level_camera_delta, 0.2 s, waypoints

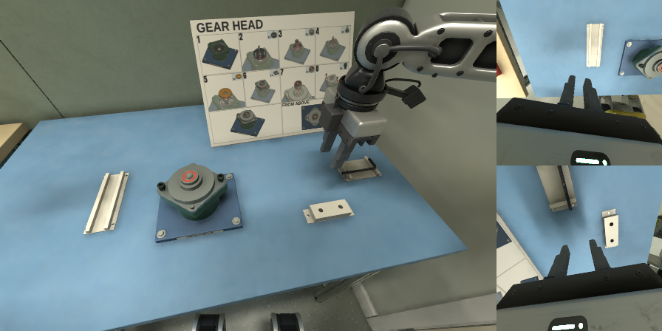R 172 295 290, -1 100 0, 18 0 -98, 38. L -364 165 197, 0 100 0, 100 0 -7, 17. Base. Camera 390, 0 75 66, 100 0 0

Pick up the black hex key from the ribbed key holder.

R550512514500500499500 L500500500500500500500 B500500500
